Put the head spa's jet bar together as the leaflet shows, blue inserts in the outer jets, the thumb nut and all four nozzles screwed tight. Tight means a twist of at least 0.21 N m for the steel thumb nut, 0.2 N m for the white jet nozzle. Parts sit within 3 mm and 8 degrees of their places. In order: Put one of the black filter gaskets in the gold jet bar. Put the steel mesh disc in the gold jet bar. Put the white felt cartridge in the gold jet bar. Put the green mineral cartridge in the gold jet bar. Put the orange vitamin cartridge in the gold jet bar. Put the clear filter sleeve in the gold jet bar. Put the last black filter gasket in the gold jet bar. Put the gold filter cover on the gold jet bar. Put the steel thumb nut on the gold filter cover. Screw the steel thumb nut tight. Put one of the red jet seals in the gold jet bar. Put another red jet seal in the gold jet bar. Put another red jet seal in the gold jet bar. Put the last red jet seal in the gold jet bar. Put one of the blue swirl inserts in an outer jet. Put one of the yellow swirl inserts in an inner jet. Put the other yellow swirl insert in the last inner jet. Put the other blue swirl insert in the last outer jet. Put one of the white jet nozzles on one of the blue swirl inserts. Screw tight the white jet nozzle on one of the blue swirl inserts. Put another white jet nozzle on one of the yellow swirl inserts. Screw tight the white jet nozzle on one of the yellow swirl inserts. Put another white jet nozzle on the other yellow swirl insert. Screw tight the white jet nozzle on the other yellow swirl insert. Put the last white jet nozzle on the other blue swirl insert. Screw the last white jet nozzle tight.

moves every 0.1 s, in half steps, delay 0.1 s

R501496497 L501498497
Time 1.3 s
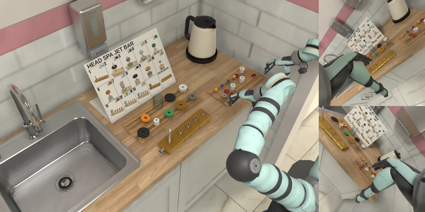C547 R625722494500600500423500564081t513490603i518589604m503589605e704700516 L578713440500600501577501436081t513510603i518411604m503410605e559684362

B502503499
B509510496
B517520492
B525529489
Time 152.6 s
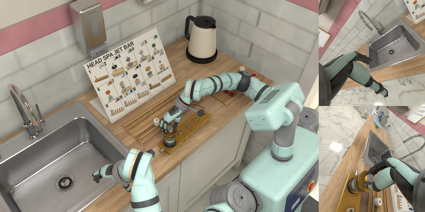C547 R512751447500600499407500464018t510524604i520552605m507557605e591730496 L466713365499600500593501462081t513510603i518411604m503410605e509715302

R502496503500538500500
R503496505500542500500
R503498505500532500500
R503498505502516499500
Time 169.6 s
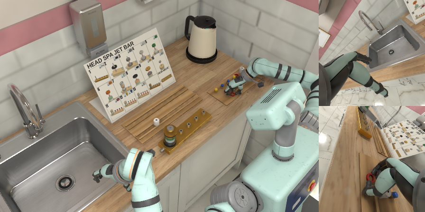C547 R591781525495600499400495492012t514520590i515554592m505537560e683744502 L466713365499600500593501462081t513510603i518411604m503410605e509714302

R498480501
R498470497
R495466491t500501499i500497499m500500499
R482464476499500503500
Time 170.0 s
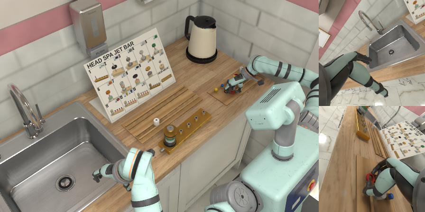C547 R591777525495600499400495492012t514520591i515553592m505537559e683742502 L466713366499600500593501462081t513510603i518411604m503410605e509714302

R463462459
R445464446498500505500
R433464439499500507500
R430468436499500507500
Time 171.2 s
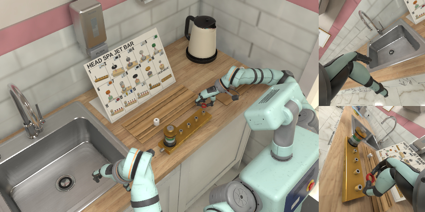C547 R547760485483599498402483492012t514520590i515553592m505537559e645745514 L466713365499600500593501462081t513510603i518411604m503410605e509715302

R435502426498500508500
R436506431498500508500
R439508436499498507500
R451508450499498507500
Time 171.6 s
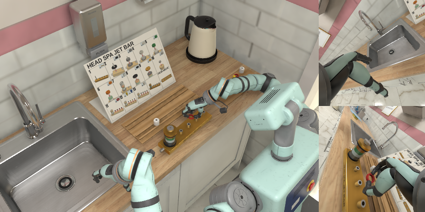C547 R530761468478598497403478492012t514520590i515553592m505537559e620747510 L466713365499600500593501462081t513510603i518411604m503410605e509715302

R463510463499500507500
R476510474
R485512481
R491516492
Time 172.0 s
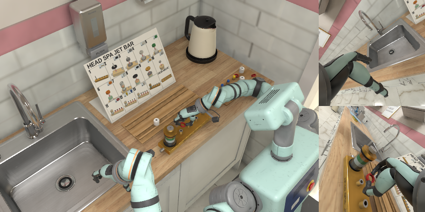C547 R524764461476597497403475492012t514520590i515553592m505537559e614750507 L466713365499600500593501462081t513510603i518411604m503410605e509715302

R497520499
R503512501
hold
hold
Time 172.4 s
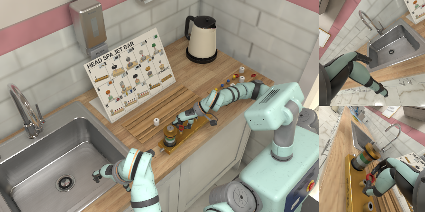C547 R523767461475597497403475492012t514520590i515553592m505537559e613753506 L466713365499600500593501462081t513510603i518411604m503410605e509715302

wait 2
R503498501
R504498503
Re499508498
hold
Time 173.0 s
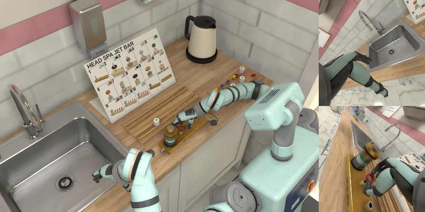C547 R523767461475597497403475492012t514520590i515553592m505537559e613754506 L466713365499600500593501462081t513510603i518411604m503410605e509715302

hold
hold
hold
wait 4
R503504501
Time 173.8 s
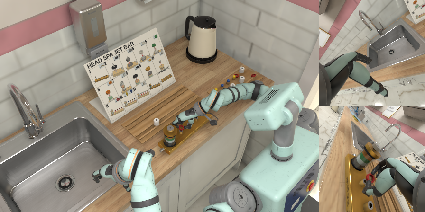C547 R523767461475597497403475492012t514520590i515553592m505537559e613754506 L466713365499600500593501462081t513510603i518411604m503410605e509715302

R505510502
R505512502
R506512499
R505510497
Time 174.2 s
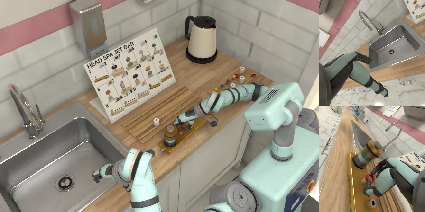C547 R523770461475597497403475492012t514520590i515553592m505537559e614756506 L466713365499600500593501462081t513510603i518411604m503410605e509715302

R503508498
R502504499
hold
R497498499
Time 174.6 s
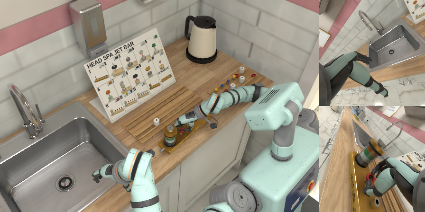C547 R523772461475597497403475492012t514520590i515553592m505537559e614757506 L466713365499600500593501462081t513510603i518411604m503410605e509715302

R495498498
hold
R502500499
R502502499
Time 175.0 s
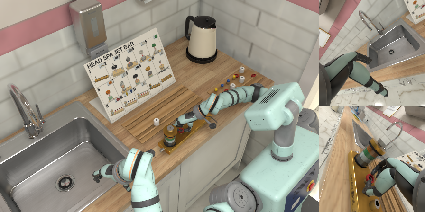C547 R523772461475597497403475492012t514520590i515552591m505537559e613757505 L466713365499600500593501462081t513510603i518411604m503410605e509715302

R503504498501500497500
R504506500500500488500
R503506501500500479500
R500508500501500474500
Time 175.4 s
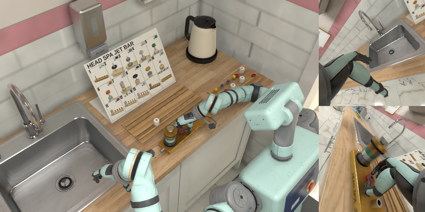C547 R523774461481598497402481492012t514520590i515553592m505537559e613756505 L466713365499600500593501462081t513510603i518411604m503410605e509715302

R500508500501500474500
R500504500500500484500
hold
hold
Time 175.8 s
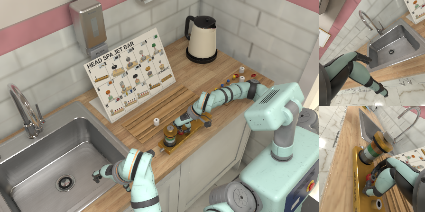C547 R523776461496600497400496492012t514520590i515552591m505537559e607750505 L466713365499600501593501462081t513510603i518411604m503410605e509715302

Ri500499501
Ri500499500
Rt500499500i500501500
Rt500498500
Rt500497500i500502500
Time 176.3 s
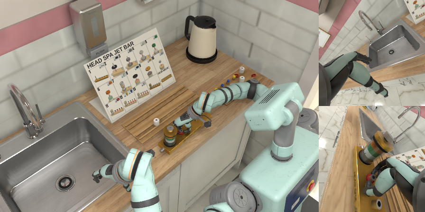C547 R523776461496600497400496492012t514520590i515552591m505537559e607750505 L466713365499600500593501462081t513510603i518411604m503410605e509715302

Rt500497500i500503500
Rt499496500i499507500m500500501
Rt499496500i499507500m500500502
Rm500500503
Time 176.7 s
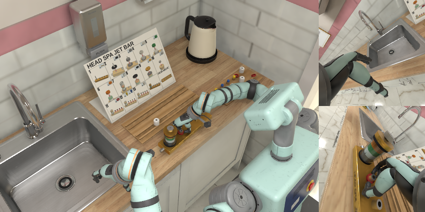C547 R523776461496600497400496492018t514516590i515556591m505537559e607750505 L466713365499600500593501462081t513510603i518411604m503410605e509715302

Ri499503500
R504496500t501500501m500500502
R507486501501500502500
R510478501502500503500t500501501i500498501
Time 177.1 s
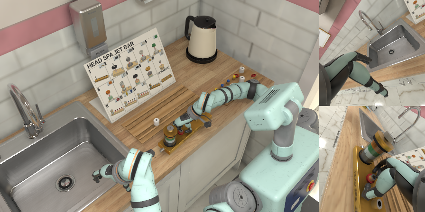C547 R523776461496600498400496492023t513514590i514562591m505537562e607750505 L466713365499600500593501462081t513510603i518411604m503410605e509715302

R508480502t500505500i500496501
R504488503i500495500
R501494502t501505500i501496500
R500498500t500504500
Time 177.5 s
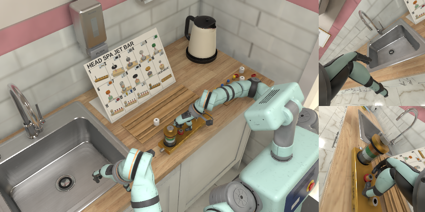C547 R524773462495600498400495492016t514518591i514557592m505537562e608748505 L466713365499600500593501462081t513510603i518411604m503410605e509715302

R502502499t500503500
R504506500t500503500i500499500
R504508500t500499499
R504506500t500501499i500496499m500500499
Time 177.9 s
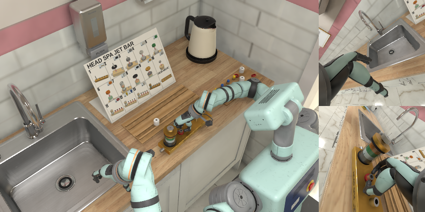C547 R524774462495600498400495492012t514522591i515556592m505537562e608749505 L466713365499600500593501462081t513510603i518411604m503410605e509715302

R504502500t500499500i500499500m500500501
Rt500501500i500499500m501500500
R504494500t500499500i500502500m500500501
R504492500t500497500i499505500
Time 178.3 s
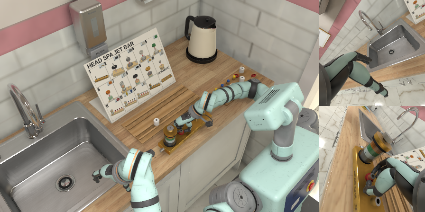C547 R524775462495600498400495492011t514522590i515555591m506536562e608750505 L466713365499600500593501462081t513510603i518411604m503410605e509715302

R502492499t500495500i499507500
hold
hold
hold
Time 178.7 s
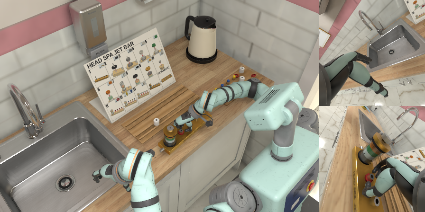C547 R524774461495600498400495492020t514517590i514562591m505536563e608749505 L466713365499600500593501462081t513510603i518411604m503410605e509715302

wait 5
R504474500
R510456506500502500500t500499500i500501500
R533468530500506500500
R556488555500512500500t500499500
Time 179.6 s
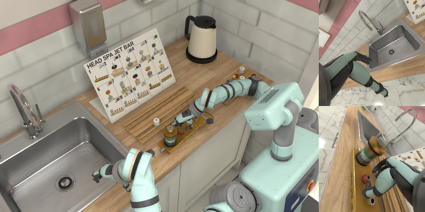C547 R525769463495600498400495493020t514517590i514562591m505536563e611745507 L466713365499600501593501462081t513510603i518411604m503410605e509715302

R568498572500516500500e582504527
R574500578500518500500t500499500i500501500e589504523
R573502581502518499500e593500519
R571506582502516499500
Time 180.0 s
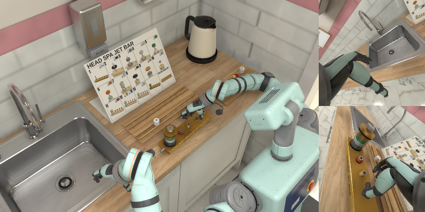C547 R540769479494600499400494505022t514516590i514563591m505536563e631745513 L466713365499600500593501462081t513510603i518411604m503410605e509715302

R572504579499516498500
R574502578499518498500
R573502581502518499500
R572504583502518499500
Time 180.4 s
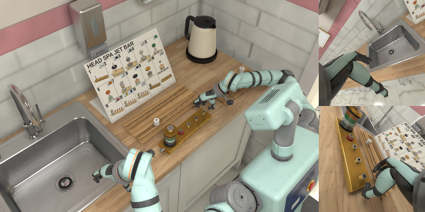C547 R554770494494600500402494517022t514515590i514564591m505536563e648743514 L466713365499600501593501462081t513510603i518411604m503410605e509715302

R573504581499516498500
R572506579499516498500
R571508577502518499500
R567508575502518499500
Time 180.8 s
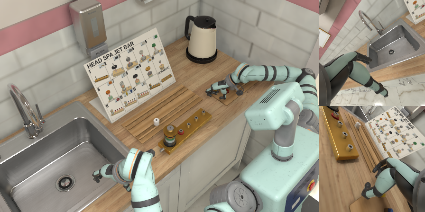C547 R571771515495600500405495531022t514515590i514564591m505536563e671737508 L466713365499600500593501462081t513510603i518411604m503410605e509715302

R563506568500518500500
R557506560500516500500
R539510540502510499500
R519514521
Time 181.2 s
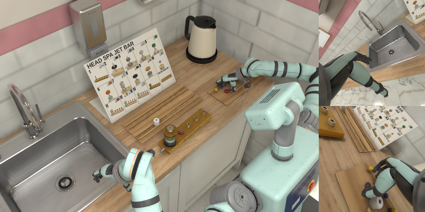C547 R583773528494600501409495541022t514515590i514564591m505536563e679732504 L466713365499600500593501462081t513510603i518411604m503410605e509715302

R508510509
hold
hold
hold
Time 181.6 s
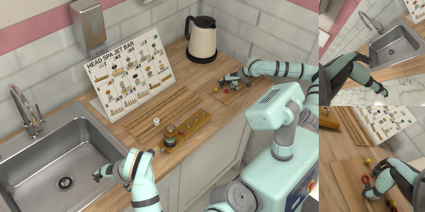C547 R586776531495600502410495543022t514515590i514564591m505536563e681732503 L466713365499600500593501462081t513510603i518411604m503410605e509715302

hold
hold
R501496497
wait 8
R501512497
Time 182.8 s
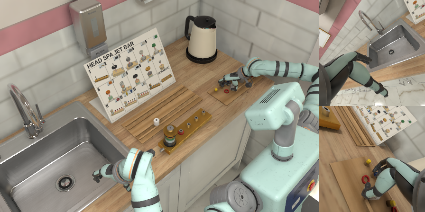C547 R585775531495600502410495543022t514515590i514564591m505536563e681732503 L466713365499600500593501462081t513510603i518411604m503410605e509715302

R501524497e501524502
R502528499
R502524499
R503520498t500503500i500497500
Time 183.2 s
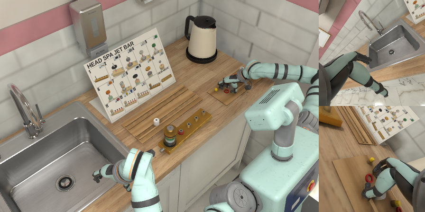C547 R585779531495600502410494543022t514515590i514564591m505536562e681735504 L466713365499600500593502462081t513510603i518411604m503410605e509715302

Rt500505500i500495500
Rt500504501
Ri500495500
Ri500495500
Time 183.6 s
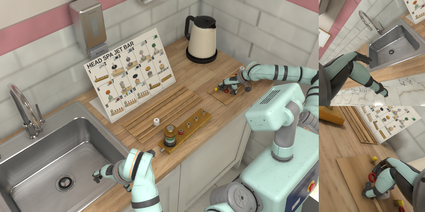C547 R586781530495600502410495543019t514517589i514560591m505536563e680736504 L466713365499600501593502462081t513510603i518411604m503410605e509715302

Rt501503501i501495500
R500504504t501504501i501495500
Ri501495500
Rt500504501i500495500
